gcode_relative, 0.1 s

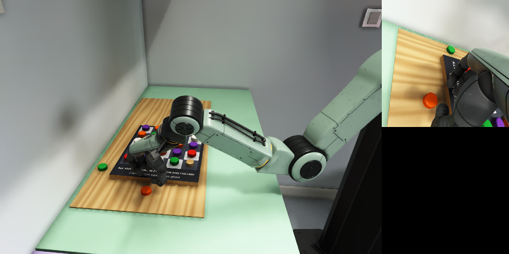R 655 -306 45, -1 0 -100, 38 -93 0, 21, tips 22 28 128, 22 84 131, 8 52 89, -13 48 80. Base. Camera 850 240 527, -46 -75 -48, -85 52 1

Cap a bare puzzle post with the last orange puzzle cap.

G91 G1 X2.0 Y1.2 Z-4.8 A-0.2 B-0.1 C0.9 S21.6
